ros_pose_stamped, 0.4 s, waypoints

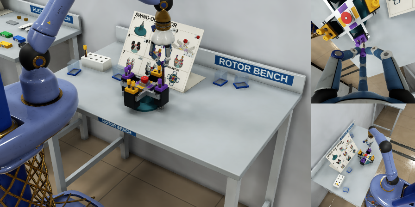R 430 -325 220, 1 0 -100, 48 -87 0, 11, tips 0 -14 146, 12 7 146, -12 6 146. Base. Camera -783 -1144 943, 69 49 -53, 57 -82 -1
pose: {position: {x: 0.4299, y: -0.3250, z: 0.2202}, orientation: {x: 0.968, y: 0.250, z: 0.004, w: 0.001}}
gripper: {position: 0.0114}
thumb: {thumb_x: 0.0000, thumb_y: -0.0144, thumb_z: 0.1457}
index: {index_x: 0.0117, index_y: 0.0070, index_z: 0.1460}
middle: {middle_x: -0.0117, middle_y: 0.0060, middle_z: 0.1464}
base: {forward: 0.0000, left: 0.0000, turn_left: 0.000}

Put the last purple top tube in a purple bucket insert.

pose: {position: {x: 0.4300, y: -0.3250, z: 0.1820}, orientation: {x: 0.968, y: 0.250, z: 0.004, w: 0.003}}
gripper: {position: 0.0000}
thumb: {thumb_x: 0.0000, thumb_y: -0.0067, thumb_z: 0.1420}
index: {index_x: 0.0018, index_y: 0.0012, index_z: 0.1409}
middle: {middle_x: -0.0024, middle_y: 0.0008, middle_z: 0.1417}
